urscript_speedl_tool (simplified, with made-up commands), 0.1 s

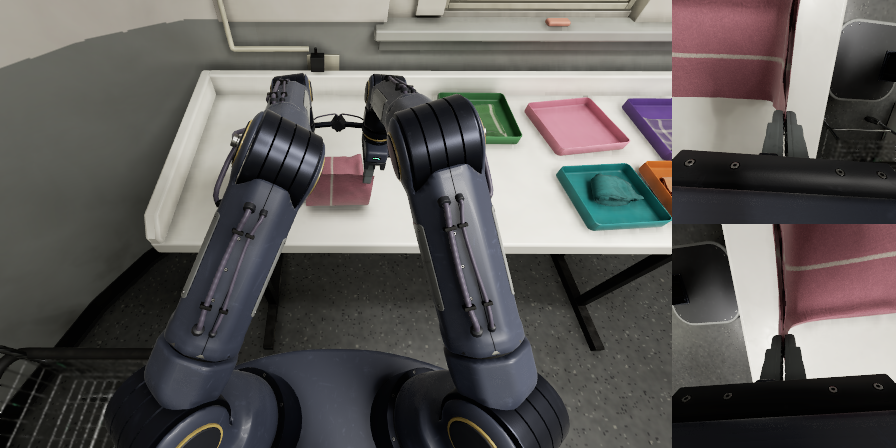R 79 598 541, -9 99 -9, 0 9 100, 2. L -68 600 543, 9 99 -9, -1 -9 -100, 2. Base. Head 0 56. Camera 748, 0 83 55, 100 0 0

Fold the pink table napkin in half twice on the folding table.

right: speedl(in_tool([0.003, 0.003, -0.005, 0.00, 0.00, 0.00]), a=5)
right: rq_move(252)
left: speedl(in_tool([0.000, 0.000, 0.000, 0.00, 0.00, 0.00]), a=5)
left: rq_move(255)
set_base([0.000, 0.000, 0.00])
set_head([0.00, 0.00])
